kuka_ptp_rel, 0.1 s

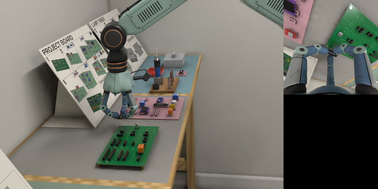R joints -5 38 73 -1 59 -77, 585 51 902, 1 1 -100, 13 99 1, 16, tips 0 -15 132, 15 7 133, -15 7 133. Torso joints 230. Camera 397 1049 1354, 11 -93 -36, -99 -9 -8

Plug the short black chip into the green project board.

PTP_REL {A1 -1.89, A2 0.57, A3 -0.92, A4 -0.42, A5 0.13, A6 1.83}
GRIP(1.2)
